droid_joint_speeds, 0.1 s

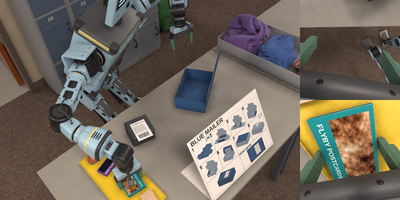R joints 123 82 -106 80 -86 77 -147, 446 -615 17, 0 1 -100, -58 -81 -1, 92. L joints 151 55 -109 130 -77 78 -147, 412 212 171, 11 -8 -99, -62 -78 0, 110. Torso joints 366. Base. Camera 881 -1135 1188, -33 61 -72, 92 39 -9

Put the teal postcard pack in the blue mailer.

[0.00, 0.00, 0.00, 0.00, 0.00, 0.00, -0.01, 0.29, 0.00, 0.00, 0.00, 0.00, 0.00, 0.00, 0.00, 0.00, 0.000, 0.000, 0.000, 0.00]
